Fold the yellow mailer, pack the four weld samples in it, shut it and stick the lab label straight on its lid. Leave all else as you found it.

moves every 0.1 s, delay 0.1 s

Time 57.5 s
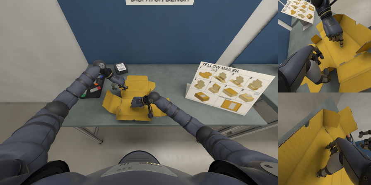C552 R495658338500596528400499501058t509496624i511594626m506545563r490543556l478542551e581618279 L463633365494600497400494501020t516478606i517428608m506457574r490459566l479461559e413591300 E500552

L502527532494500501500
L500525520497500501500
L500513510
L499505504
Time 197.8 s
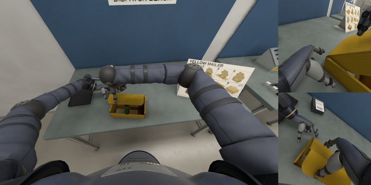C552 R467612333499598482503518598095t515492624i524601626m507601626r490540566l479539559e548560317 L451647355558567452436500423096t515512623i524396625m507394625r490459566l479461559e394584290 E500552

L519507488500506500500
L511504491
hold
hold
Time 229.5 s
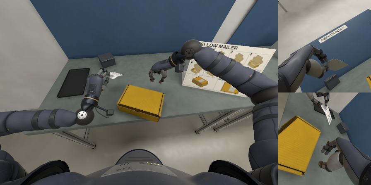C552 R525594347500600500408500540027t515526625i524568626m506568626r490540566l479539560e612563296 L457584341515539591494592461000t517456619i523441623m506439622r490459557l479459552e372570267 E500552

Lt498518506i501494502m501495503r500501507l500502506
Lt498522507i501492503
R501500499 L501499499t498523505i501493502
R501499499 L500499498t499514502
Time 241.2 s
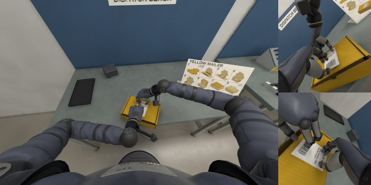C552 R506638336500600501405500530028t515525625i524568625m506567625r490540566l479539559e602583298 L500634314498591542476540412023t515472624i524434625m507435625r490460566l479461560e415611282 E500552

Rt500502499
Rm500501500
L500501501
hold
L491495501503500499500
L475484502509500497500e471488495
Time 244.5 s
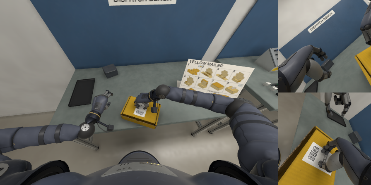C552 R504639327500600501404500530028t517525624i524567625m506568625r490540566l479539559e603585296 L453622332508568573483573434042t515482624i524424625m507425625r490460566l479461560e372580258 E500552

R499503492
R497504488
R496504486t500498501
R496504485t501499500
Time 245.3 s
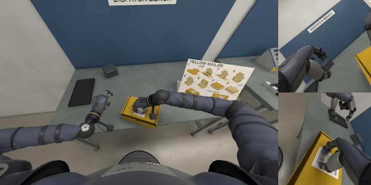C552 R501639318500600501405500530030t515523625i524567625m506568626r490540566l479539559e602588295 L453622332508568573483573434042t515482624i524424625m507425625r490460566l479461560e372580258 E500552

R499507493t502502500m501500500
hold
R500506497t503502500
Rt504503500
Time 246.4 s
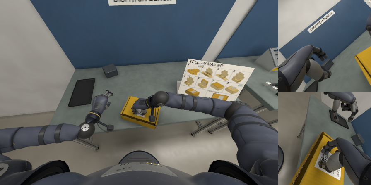C552 R500639316501600501405500530026t518527624i524567625m507568625r490540566l479539559e602588295 L453622332508568573483573434042t515482624i524424625m507425625r490460566l479461560e372580258 E500552

R509484474507500498500t498499500m499500500
R514494459512500496500t497498501m500499500 L501500499501500500500
R517501453514500495500t497498501
R516505456513500496500
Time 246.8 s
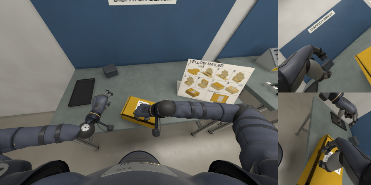C552 R506635301505599516405500530027t516526625i524567625m506568625r490540566l479539559e607590289 L453622332508567574483574435042t515482624i524424625m507425625r490460566l479461560e372580258 E500552

R512517470509500497500t499500500
R507530486504500498500
R504537497
R503536503501500500500e503507489
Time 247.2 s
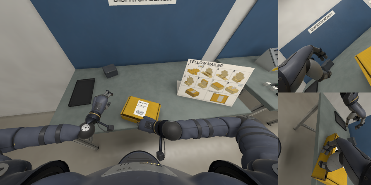C552 R510646293508597525405500530027t515526625i524567625m506568625r490540566l479539559e610597280 L453622332508567574483574435042t515482624i524424625m507425625r490460566l479461560e372580258 E500552

R504522508
R506507514500500500500
R508502520
R508502524r499501500
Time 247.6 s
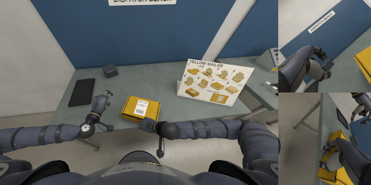C552 R513651299507596526405499530027t515526625i524567625m506568625r490540566l479539559e612595280 L453622332508567574483574435042t515482624i524424625m507425625r490460566l479461560e372580259 E500552

R508502525
R509502524
R506502515
hold
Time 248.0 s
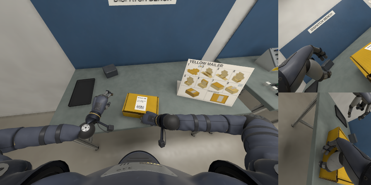C552 R515651307507596526405499530027t515526625i524567625m506568625r490540566l479539559e614591281 L453622332508567574483574435042t515482624i524424625m507425625r490460566l479461560e372580258 E500552

hold
hold
R500492490r501500500
R501483481
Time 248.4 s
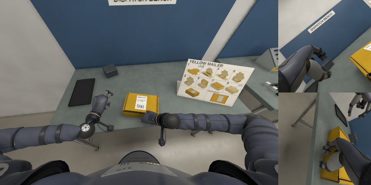C552 R515650305508596525405500530027t515526625i524567625m506568625r490540566l479539559e614591281 L453622332508567574483574435042t515482624i524424625m507425625r490460566l479461560e372580258 E500552

R506470483
R511461492t500499500i500501500m500501500
R513465503499500500500e514474503
R514476511498501501500t500497500i500503500m500503500e513474501
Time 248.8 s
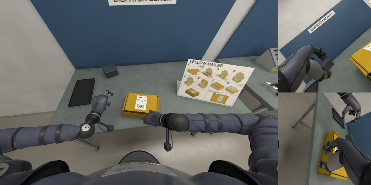C552 R519636302508597525405500530028t515525625i524568625m507568625r491540566l479539559e619584280 L453622332508567574483574435042t515482624i524424625m507425625r490460566l479461560e372580258 E500552

R519484518496503501500
R527488520495504502500t500496500i500503500m500503500
R535486515494504503500t500496500i500504500m500504500
R540481507493505503500
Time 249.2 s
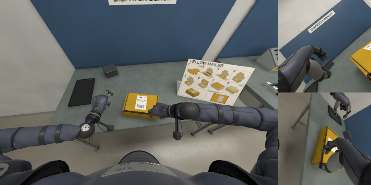C552 R531629309506598518406499535036t515521625i524572625m507572625r491540566l479539559e628571274 L453622332508567574483574435042t515482624i524424625m507425625r490460566l479461560e372580258 E500552

R542477501492506503500t500494500i500506500m500506500
R542477498492506504500t500497500i500503500m500503500
R541479502491506504500t500493500i500507500m500507500 L499500500
R539483507491505503500
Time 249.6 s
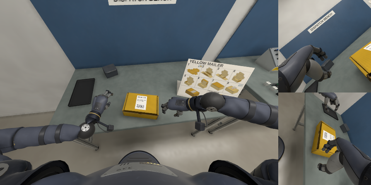C552 R549619309501600505410499544047t515516625i524578625m507578625r491540566l479539559e637558257 L453622332508567574483574435042t515482624i524424625m507425625r490460566l479461560e372580258 E500552

R524490506495503502500
R508497503t500498500
hold
hold
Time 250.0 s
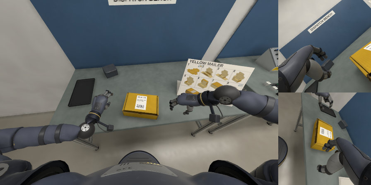C552 R555617311500600501411499546055t515512625i524582625m507582625r491540566l479539559e638556252 L453622332508567574483574435042t515482624i524424625m507425625r490460566l479461560e372580258 E500552

hold
hold
R500501499
hold
hold
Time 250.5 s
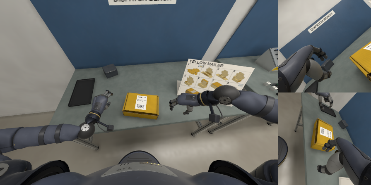C552 R555617311500600501411499546055t515512625i524582625m507582625r491540566l479539559e638556252 L453622332508567574483574435042t515482624i524424625m507425625r490460566l479461560e372580258 E500552

hold
hold
hold
hold
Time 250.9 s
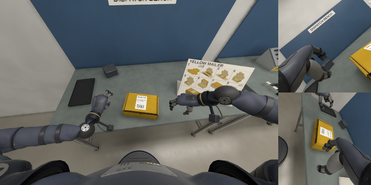C552 R555617311500600501411499546055t515512625i524582625m507582625r491540566l479539559e639556252 L453622332508567574483574435042t515482624i524424625m507425625r490460566l479461560e372580258 E500552

hold
hold
hold
hold
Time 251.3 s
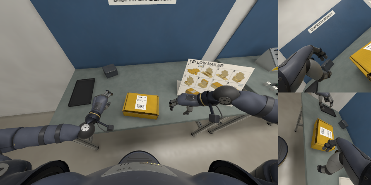C552 R555617311500600501411499546055t515512625i524582625m507582625r491540566l479539559e638556252 L453622332508567574483574435042t515482624i524424625m507425625r490460566l479461560e372580258 E500552

done
